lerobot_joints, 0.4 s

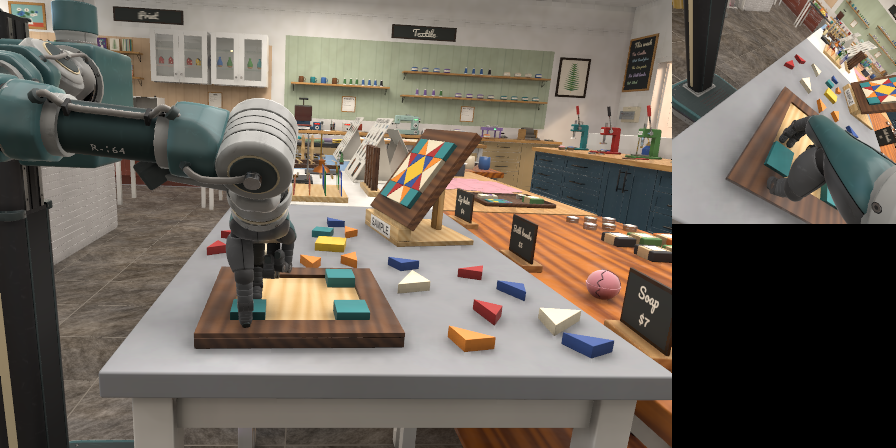R joints 43 82 -47 83 121 -88 -95, 414 -424 34, 0 0 -100, -4 100 0, 55, tips 15 12 124, 23 82 126, 6 82 125, -10 40 61, -22 40 54. Torso joints 655. Base. Camera 472 -978 261, 8 97 -22, 100 -7 5
{"j1.pos": 43.5, "j2.pos": 81.6, "j3.pos": -47.5, "j4.pos": 83.1, "j5.pos": 121.1, "j6.pos": -88.5, "j7.pos": -95.2, "grip.pos": 57, "thumb_x.pos": 15.1, "thumb_y.pos": 11.8, "thumb_z.pos": 124.1, "index_x.pos": 23.3, "index_y.pos": 81.8, "index_z.pos": 125.5, "middle_x.pos": 5.8, "middle_y.pos": 81.8, "middle_z.pos": 125.1, "ring_x.pos": -9.6, "ring_y.pos": 40.3, "ring_z.pos": 60.6, "little_x.pos": -21.9, "little_y.pos": 40.3, "little_z.pos": 54.4, "t1.pos": 654.7, "forward.pos": 0.0, "left.pos": 0.0, "turn_left.pos": 0.0}

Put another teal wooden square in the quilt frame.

{"j1.pos": 46.4, "j2.pos": 80.3, "j3.pos": -45.9, "j4.pos": 85.5, "j5.pos": 120.0, "j6.pos": -92.0, "j7.pos": -91.7, "grip.pos": 59, "thumb_x.pos": 15.3, "thumb_y.pos": 11.2, "thumb_z.pos": 125.1, "index_x.pos": 23.3, "index_y.pos": 80.8, "index_z.pos": 125.5, "middle_x.pos": 5.8, "middle_y.pos": 82.4, "middle_z.pos": 124.9, "ring_x.pos": -9.6, "ring_y.pos": 41.3, "ring_z.pos": 64.6, "little_x.pos": -21.9, "little_y.pos": 40.3, "little_z.pos": 57.4, "t1.pos": 654.6, "forward.pos": 0.2, "left.pos": 0.1, "turn_left.pos": 0.0}
